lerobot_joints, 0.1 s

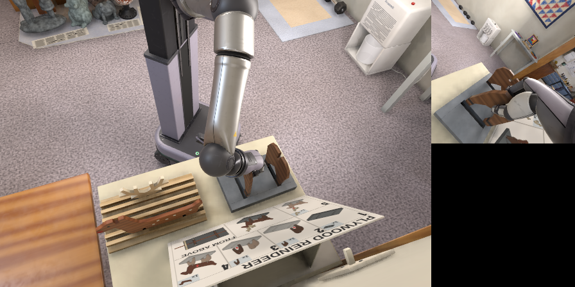R joints 127 33 -50 77 -119 79 42, 384 -469 128, -2 5 -100, 64 77 3, 5, tips 13 29 105, 18 46 106, 4 46 105, -10 45 103. Torso joints 774. Base. Camera 427 -809 794, -19 48 -85, 91 42 4
{"j1.pos": 127.3, "j2.pos": 32.8, "j3.pos": -50.4, "j4.pos": 77.4, "j5.pos": -119.1, "j6.pos": 79.2, "j7.pos": 42.4, "grip.pos": 6, "thumb_x.pos": 12.7, "thumb_y.pos": 28.8, "thumb_z.pos": 105.4, "index_x.pos": 17.9, "index_y.pos": 46.1, "index_z.pos": 105.7, "middle_x.pos": 3.9, "middle_y.pos": 46.4, "middle_z.pos": 105.2, "ring_x.pos": -10.4, "ring_y.pos": 45.1, "ring_z.pos": 102.6, "t1.pos": 774.0, "forward.pos": 0.0, "left.pos": 0.0, "turn_left.pos": 0.0}

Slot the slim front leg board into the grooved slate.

{"j1.pos": 127.1, "j2.pos": 32.9, "j3.pos": -50.2, "j4.pos": 77.4, "j5.pos": -118.9, "j6.pos": 78.9, "j7.pos": 42.2, "grip.pos": 0, "thumb_x.pos": 12.2, "thumb_y.pos": 40.0, "thumb_z.pos": 102.1, "index_x.pos": 17.1, "index_y.pos": 39.6, "index_z.pos": 103.6, "middle_x.pos": 4.0, "middle_y.pos": 44.6, "middle_z.pos": 104.4, "ring_x.pos": -10.8, "ring_y.pos": 43.7, "ring_z.pos": 102.2, "t1.pos": 774.0, "forward.pos": 0.0, "left.pos": 0.0, "turn_left.pos": 0.0}
